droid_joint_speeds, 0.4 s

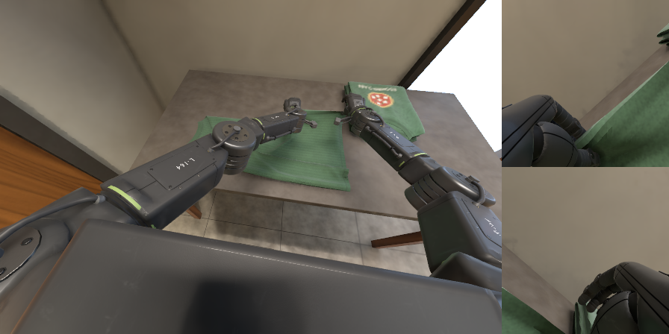R joints 58 35 -69 55 -14 -17 87, 763 -292 94, 60 1 -80, 80 0 60, 35, tips 13 15 104, 17 63 106, 3 63 106, -11 64 102, -23 65 92. L joints 69 -18 -105 21 14 -37 94, 728 -83 68, 47 -1 -88, -88 0 -47, 0, tips 12 -33 105, 16 -45 106, 2 -42 105, -10 -38 102, -23 -40 92. Torso joints 753. Base. Camera 122 8 586, 50 8 -87, 16 -99 0

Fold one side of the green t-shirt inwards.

[-0.01, -0.01, 0.01, -0.02, -0.02, 0.01, 0.01, 0.57, 0.000, 0.000, 0.000, 0.000, 0.000, 0.000, 0.000, 0.000, 0.000, 0.000, 0.000, 0.000, 0.000, 0.000, 0.000, -0.03, -0.10, -0.01, -0.21, 0.03, 0.11, -0.04, 1.00, 0.000, 0.000, 0.000, 0.000, 0.000, 0.000, 0.000, 0.000, 0.000, 0.000, 0.000, 0.000, 0.000, 0.000, 0.000, 0.001, 0.000, 0.000, 0.000]
